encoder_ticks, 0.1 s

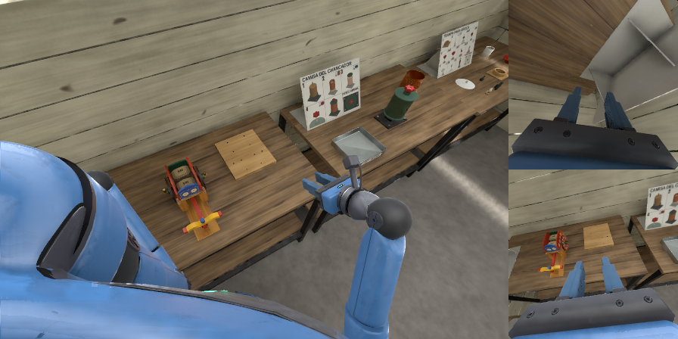R joints -15 0 139 28 -89 158, 462 -5 415, 53 63 -57, 77 -64 0, 33. L joints 62 -2 122 -20 -92 7, 204 621 269, -11 55 -83, -95 18 25, 44. Torso joints 826. Base. Head 21 55. Camera 97 26 941, 53 21 -82, 36 -93 0
1879,2048,3629,2370,1031,3841,33,2758,2029,3435,1815,996,2124,44,826,0,0,2048,2288,2675

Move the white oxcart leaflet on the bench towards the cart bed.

1878,2048,3629,2369,1031,3841,33,2885,2004,3466,1892,1105,1876,44,826,0,0,2048,2287,2675
